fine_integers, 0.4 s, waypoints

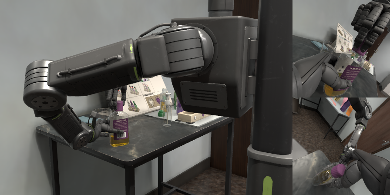R 432 -57 152, 1 -3 -100, -6 100 -3, 46, tips 13 10 104, 20 69 105, 5 69 105, -8 34 55, -18 33 50. L 436 -56 61, -54 -79 -30, -80 59 -11, 38, tips 15 -11 105, 19 -63 106, 3 -61 106, -11 -60 102, -23 -57 92. Base. Camera -206 798 397, 51 -84 -20, -85 -52 -1
43207,-5712,15243,-984,31280,-523,4606,1283,1011,10442,1979,6857,10545,477,6897,10541,-833,3358,5541,-1793,3280,5019,43644,-5554,6083,8078,-17729,7408,3810,1516,-1146,10523,1859,-6285,10560,255,-6146,10569,-1063,-6002,10179,-2325,-5653,9172,0,0,0

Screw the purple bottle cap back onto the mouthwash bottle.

43069,-5605,15344,-15125,27483,-267,4601,1293,1017,10443,1979,6827,10545,478,6889,10543,-839,3357,5539,-1723,3274,4987,43633,-5530,6078,8063,-17708,7414,2324,1423,-4357,9625,1820,-4689,10159,235,-5317,10344,-1009,-5791,10172,-2328,-5474,9176,-9,-22,1
